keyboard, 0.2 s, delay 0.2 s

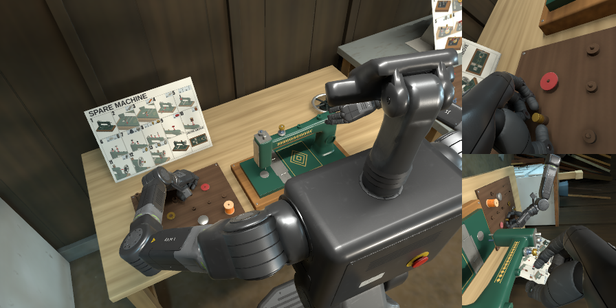R 259 755 793, -54 68 50, -78 -18 -60, 10, tips 15 29 124, 15 64 125, 6 43 75, -10 40 66, -22 39 59. L -239 1027 727, 0 100 0, -51 0 -86, 12, tips 17 -28 106, 18 -66 108, 6 -43 74, -10 -40 66, -21 -39 60. Base. Camera 1036, -6 75 66, 100 8 0

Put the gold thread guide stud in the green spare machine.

L> x7 thumb 0 -2 0 index 0 1 0
